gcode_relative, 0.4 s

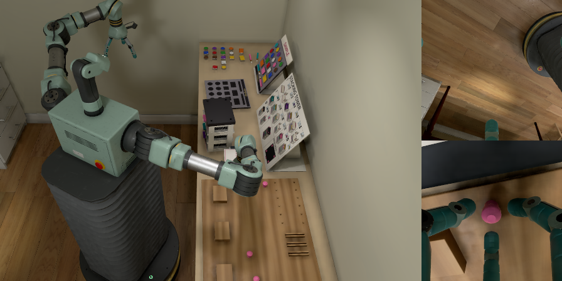R 319 -479 41, 0 0 -100, -20 -98 0, 40, tips 0 -28 147, 24 14 147, -24 14 147. L 561 328 309, 0 0 -100, 0 -100 0, 142, tips 0 82 147, 71 -41 147, -71 -41 147. Base. Camera -634 -809 1391, 60 31 -74, 48 -88 2

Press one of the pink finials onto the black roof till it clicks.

T1 G91 G1 X-0.5 Y0.1 Z-5.5
